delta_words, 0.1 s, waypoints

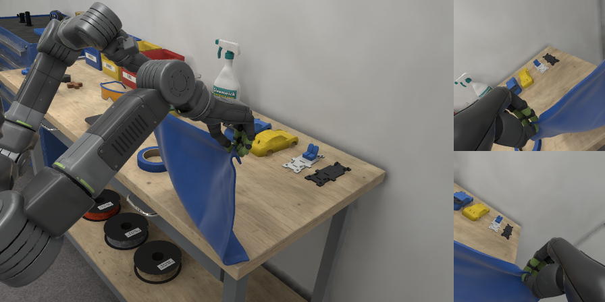R 40 362 691, 23 96 16, 79 -28 55, 0, tips 15 43 123, 17 57 126, 2 53 126, -13 47 122, -27 49 109. L -131 362 857, 10 99 -2, -79 7 -62, 0, tips 16 -39 124, 23 -54 126, 5 -52 125, -13 -48 122, -28 -49 110. Camera 595, 4 47 88, 100 -8 0

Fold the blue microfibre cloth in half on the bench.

R right 1 up 28 near 1 tipaway 2 tipright 3 open 1t505527485i503478491m502489494r500500500l499501500 L up 28 tipaway 0t503467483i496522490m500509495r500499500l500500500
